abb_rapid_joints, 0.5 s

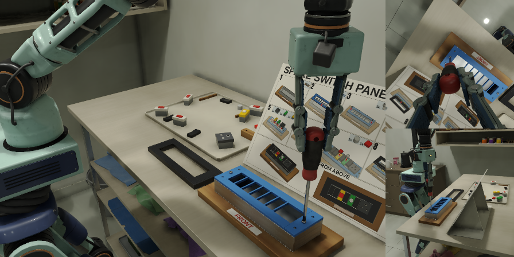R joints 40 52 -39 48 30 88 59, 392 -526 253, 1 1 -100, -79 61 0, 31. Torso joints 379. Base. Camera -73 -866 545, 49 76 -44, 82 -56 -6
MoveAbsJ [40.0,51.7,-39.4,48.1,30.3,88.2,59.5], vmax, fine, tool0;
g_MoveTo 30.7;
Set_torso [379.0];
Set_base [0.0,0.0,0.0];

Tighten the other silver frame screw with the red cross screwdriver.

MoveAbsJ [39.0,52.0,-41.4,49.3,31.9,87.5,71.9], vmax, fine, tool0;
g_MoveTo 21.9;
Set_base [0.1,0.1,0.0];
